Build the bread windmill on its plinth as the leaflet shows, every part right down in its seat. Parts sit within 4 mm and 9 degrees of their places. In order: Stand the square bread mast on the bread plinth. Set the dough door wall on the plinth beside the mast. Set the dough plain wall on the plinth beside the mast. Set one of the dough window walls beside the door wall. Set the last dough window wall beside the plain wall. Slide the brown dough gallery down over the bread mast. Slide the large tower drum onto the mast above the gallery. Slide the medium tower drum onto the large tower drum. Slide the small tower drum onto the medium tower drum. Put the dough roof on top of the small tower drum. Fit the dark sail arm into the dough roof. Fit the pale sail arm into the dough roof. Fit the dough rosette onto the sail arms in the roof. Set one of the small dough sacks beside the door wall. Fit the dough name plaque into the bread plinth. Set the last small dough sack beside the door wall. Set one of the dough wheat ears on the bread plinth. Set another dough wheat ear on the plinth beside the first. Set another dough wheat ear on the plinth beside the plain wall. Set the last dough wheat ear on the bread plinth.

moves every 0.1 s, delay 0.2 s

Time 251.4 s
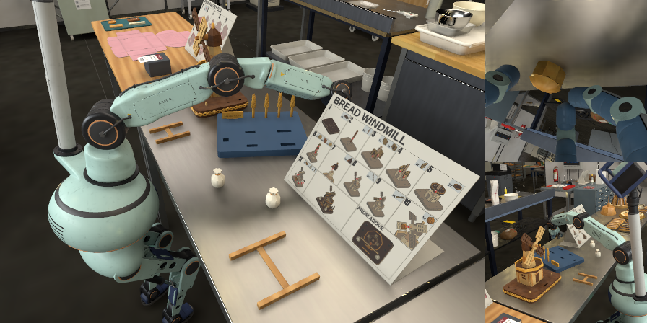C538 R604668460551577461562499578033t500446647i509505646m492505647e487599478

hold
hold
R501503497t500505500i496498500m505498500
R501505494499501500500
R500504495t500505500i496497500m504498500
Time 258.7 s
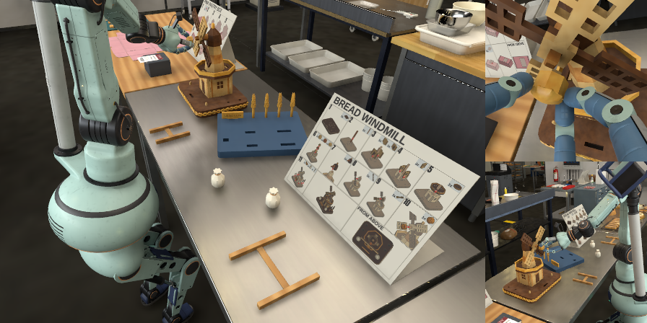C538 R448612575552547571524571434020t500459646i506502648m494502648e409537456

R501499500501500500500
hold
hold
R501499502
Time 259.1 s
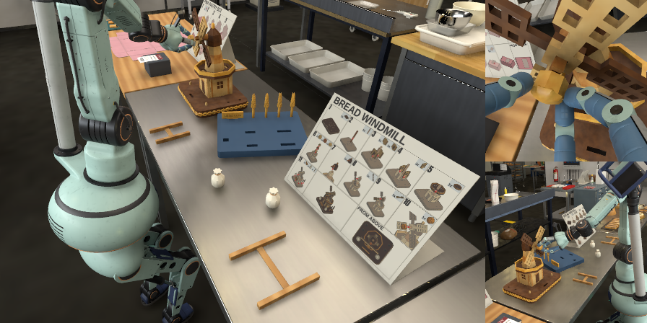C538 R449612576552547571525572435020t500459646i506502648m494502648e409537458

R503499502501500499500
R503500502
R503500501
R503500501
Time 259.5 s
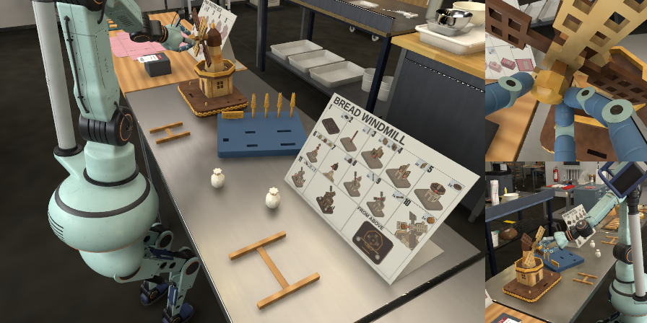C538 R450612577552546572525572435020t500459646i506502648m494502648e409537458

R504500502
R505500502
R505500502
R505500502
